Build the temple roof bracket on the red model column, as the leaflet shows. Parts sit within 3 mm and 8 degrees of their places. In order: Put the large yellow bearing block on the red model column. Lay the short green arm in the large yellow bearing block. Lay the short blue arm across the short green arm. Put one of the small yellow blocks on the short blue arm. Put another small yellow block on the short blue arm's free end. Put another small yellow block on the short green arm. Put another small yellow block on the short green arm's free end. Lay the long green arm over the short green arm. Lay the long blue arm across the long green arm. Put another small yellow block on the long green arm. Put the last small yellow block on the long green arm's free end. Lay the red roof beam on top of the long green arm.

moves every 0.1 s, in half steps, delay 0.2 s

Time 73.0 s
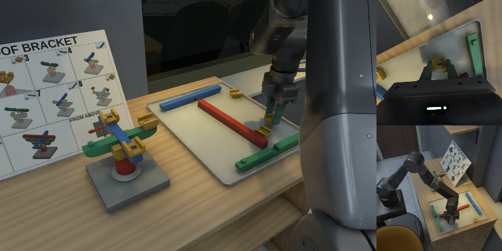C535 R562613423500600500525500403033e543490359

R500474498
R500486498
R500494498
hold
hold
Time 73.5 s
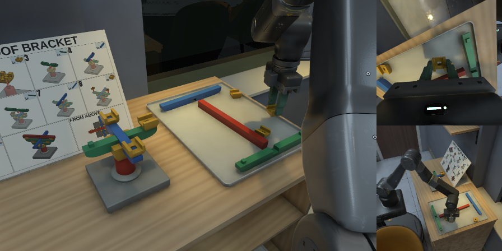C535 R562607423500600500525500403033e543488356

R491494493
R480486488
R463476481500496500500
R450466470500494500500
R432458458500494500500
R419450452500492500500
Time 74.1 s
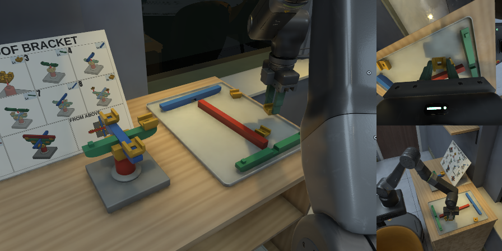C535 R556604421500600500527500404033e540483351

R413448449500492500500
R413450449498492502500
R413452449498490502500
R410456447500490500500
R410458445500492500500
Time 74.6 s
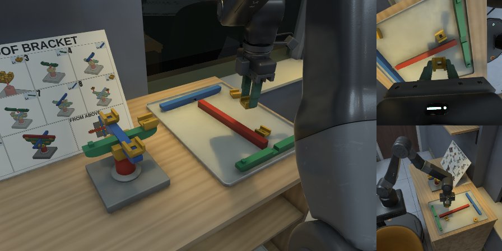C535 R534591408500600500533500406033e530473335

R410460445498492502500
R410462445498492502500
R408468443498490500500
R408472443500490500500
R408476445500492502500
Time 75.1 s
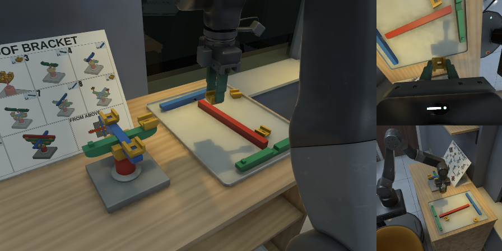C535 R509581394500600500541500409033e524467319

R404484446498492502500
R402490444498492502500
R402494442500492502500
R404498442500490502500
R402502442498490502500
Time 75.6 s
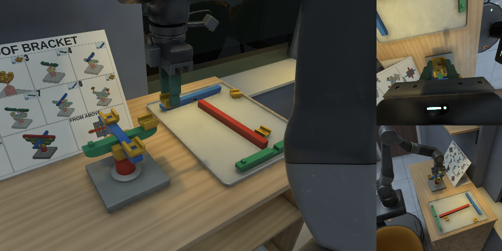C535 R483576379500600500548500413033e518465310

R400504444498492500500
R405504448498492500500
R415508452500492502500
R439520466
R463530479
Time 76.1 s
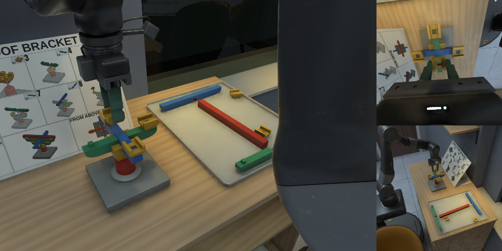C535 R457577364500600499556499417033e507467306

R485532490
R496526497
R502514500
hold
hold
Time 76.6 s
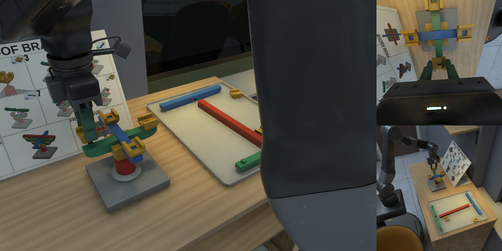C535 R450584359499600499557500418033e502469308

hold
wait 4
R502502500
R502506500
R504506498
R504506498
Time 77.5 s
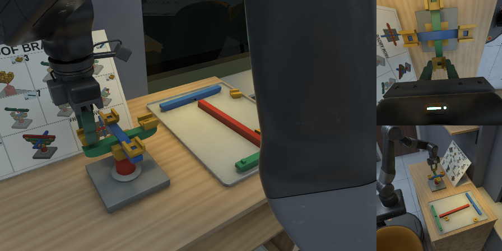C535 R450585360499600499557500418033e502470308

R502508500
R502510500
R502508500500502500500
R502504500
hold
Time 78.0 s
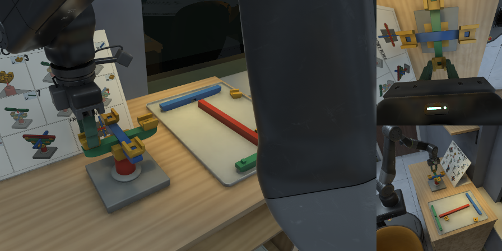C535 R450587360499600499556500417033e501470309

R502500500
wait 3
R502498498500500500514
R502498498500500500510
hold
hold
R502494500
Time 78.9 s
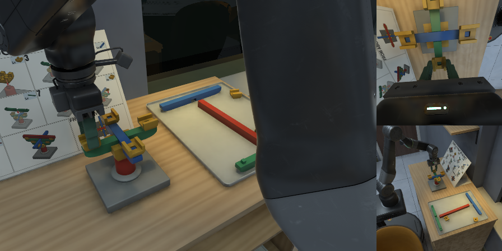C535 R450588360499600499556500417047e500470309

R502484500
R506472501
R510464503
R527466507500500500489
R552476511
